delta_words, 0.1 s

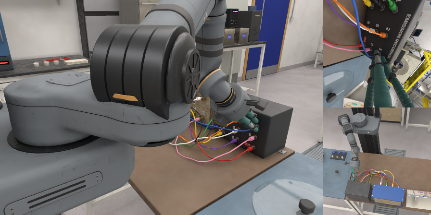R 303 345 705, 63 64 44, -23 -39 89, 20. Base. Camera 473, 0 37 93, 100 0 0

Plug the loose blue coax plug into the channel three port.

R right 0 tipaway 0 open 8 B500500500
